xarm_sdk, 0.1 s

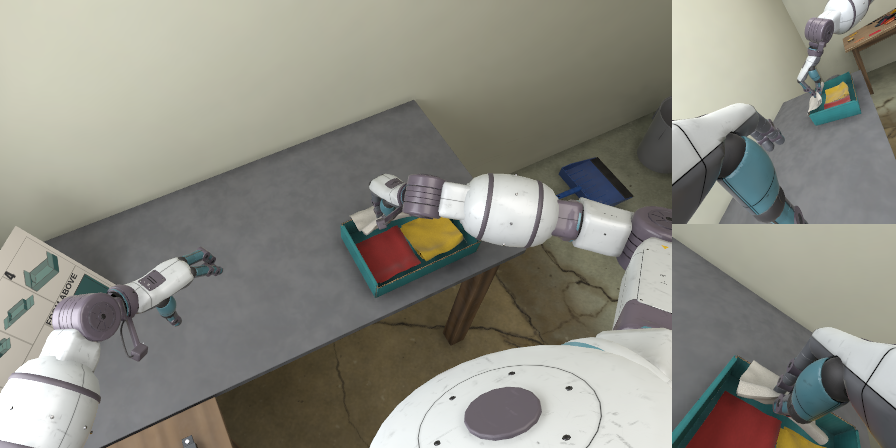R 694 -296 852, 1 0 -100, 100 -10 1, 0, tips 22 48 154, 30 67 156, 6 63 154. L 681 190 973, 10 -24 -97, -37 89 -26, 111, tips 21 8 153, 30 -124 155, 6 -123 155. Base. Camera 112 144 2007, 46 -24 -85, -51 -86 -4
right.set_servo_cartesian([693.7, -295.7, 852.3, 179.7, 0.1, 84.5])
right.set_gripper_position(0)
right.move_thumb(21.7, 47.6, 154.2)
right.move_index(29.9, 66.5, 156.0)
right.move_middle(6.2, 63.4, 154.4)
left.set_servo_cartesian([680.9, 190.0, 973.0, -164.8, 0.1, -157.2])
left.set_gripper_position(793)
left.move_thumb(21.1, 7.8, 153.4)
left.move_index(30.3, -123.9, 154.9)
left.move_middle(6.2, -123.5, 154.8)
base.move(0.0, 0.0, 0.0)

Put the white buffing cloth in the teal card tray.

right.set_servo_cartesian([684.8, -295.3, 842.4, 176.2, -0.1, 84.5])
right.set_gripper_position(1)
right.move_thumb(22.5, 60.6, 150.4)
right.move_index(29.2, 55.1, 152.1)
right.move_middle(5.6, 60.4, 153.2)
left.set_servo_cartesian([680.8, 190.2, 972.7, -164.9, 0.1, -157.1])
left.set_gripper_position(792)
left.move_thumb(21.3, 7.3, 153.4)
left.move_index(30.2, -123.3, 154.9)
left.move_middle(6.3, -123.0, 154.8)
